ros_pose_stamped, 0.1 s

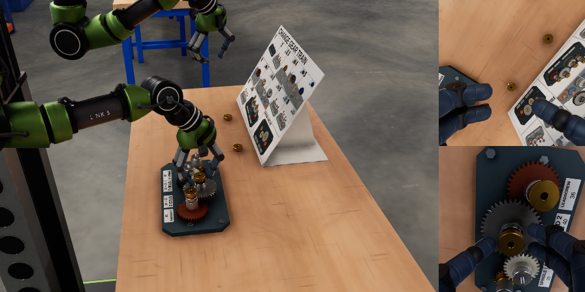R 354 -108 86, 1 0 -100, -97 -23 -1, 33, tips 0 -26 145, 12 25 147, -12 25 147. L 419 203 252, 0 0 -100, 85 52 0, 38, tips 0 28 130, 12 -27 130, -12 -27 131. Base. Camera 327 -951 698, 8 84 -53, 99 -10 -2
right_pose: {position: {x: 0.3543, y: -0.1082, z: 0.0862}, orientation: {x: -0.784, y: 0.621, z: -0.003, w: 0.004}}
right_gripper: {position: 0.0332}
right_thumb: {thumb_x: 0.0000, thumb_y: -0.0258, thumb_z: 0.1454}
right_index: {index_x: 0.0115, index_y: 0.0246, index_z: 0.1469}
right_middle: {middle_x: -0.0115, middle_y: 0.0246, middle_z: 0.1469}
left_pose: {position: {x: 0.4187, y: 0.2025, z: 0.2517}, orientation: {x: 0.490, y: 0.872, z: 0.000, w: 0.000}}
left_gripper: {position: 0.0376}
left_thumb: {thumb_x: 0.0000, thumb_y: 0.0279, thumb_z: 0.1297}
left_index: {index_x: 0.0115, index_y: -0.0267, index_z: 0.1304}
left_middle: {middle_x: -0.0115, middle_y: -0.0269, middle_z: 0.1308}
base: {forward: 0.0000, left: 0.0000, turn_left: 0.000}

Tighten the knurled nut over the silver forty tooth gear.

right_pose: {position: {x: 0.3544, y: -0.1083, z: 0.0863}, orientation: {x: -0.784, y: 0.621, z: -0.002, w: 0.005}}
right_gripper: {position: 0.0313}
right_thumb: {thumb_x: 0.0000, thumb_y: -0.0233, thumb_z: 0.1453}
right_index: {index_x: 0.0115, index_y: 0.0216, index_z: 0.1468}
right_middle: {middle_x: -0.0115, middle_y: 0.0216, middle_z: 0.1469}
left_pose: {position: {x: 0.4188, y: 0.2025, z: 0.2517}, orientation: {x: 0.490, y: 0.872, z: -0.001, w: 0.000}}
left_gripper: {position: 0.0373}
left_thumb: {thumb_x: 0.0000, thumb_y: 0.0276, thumb_z: 0.1299}
left_index: {index_x: 0.0115, index_y: -0.0268, index_z: 0.1303}
left_middle: {middle_x: -0.0115, middle_y: -0.0269, middle_z: 0.1306}
